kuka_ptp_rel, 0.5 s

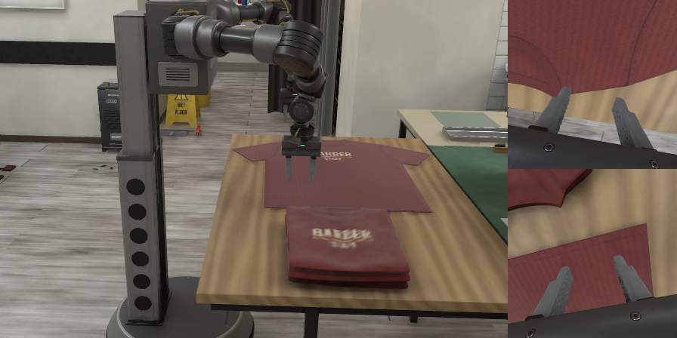R joints 95 40 -126 122 -60 -13 80, 411 -284 96, 0 0 -100, -100 5 0, 55. L joints 94 48 -123 118 -63 -11 -116, 422 336 97, 0 0 -100, -100 5 0, 55. Torso joints 826. Base. Camera 295 -1817 695, -1 94 -35, 100 2 2

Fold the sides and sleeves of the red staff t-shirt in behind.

R: PTP_REL {A1 -0.44, A2 -0.44, A3 -0.02, A4 -0.54, A5 0.12, A6 0.17, A7 -1.06}
L: PTP_REL {A1 -0.66, A2 0.56, A3 -0.31, A4 -0.78, A5 0.45, A6 -0.06, A7 -0.26}
